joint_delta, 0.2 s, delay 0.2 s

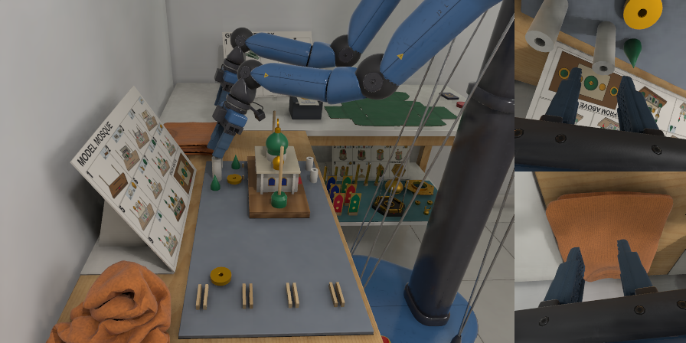R joints 11 20 80 7 -81 -21, 624 -296 129, 33 6 -94, -17 99 0, 40. L joints -31 28 61 -23 -72 55, 624 -17 106, 44 16 -88, -34 94 1, 43. Torso joints 785. Base. Camera 556 904 574, -4 -86 -51, -100 4 2

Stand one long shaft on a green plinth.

L500501492499510503500 B500500500
